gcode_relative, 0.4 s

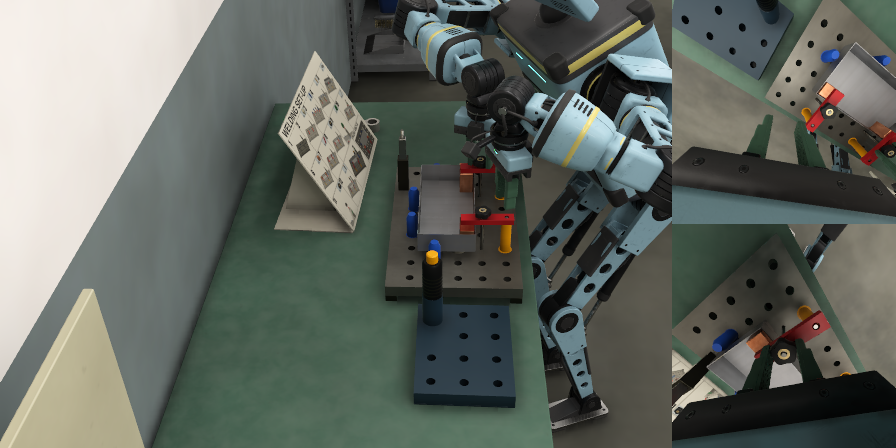R 329 115 139, 0 1 -100, -74 68 1, 32. L 391 399 237, 1 0 -100, 0 -100 0, 31. Base. Camera 954 1635 1165, -15 -80 -59, -97 23 -7

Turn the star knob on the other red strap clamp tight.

T1 G91 G1 X0.4 Y-1.1 Z9.9 A0.0 B0.0 C0.0 S47.2
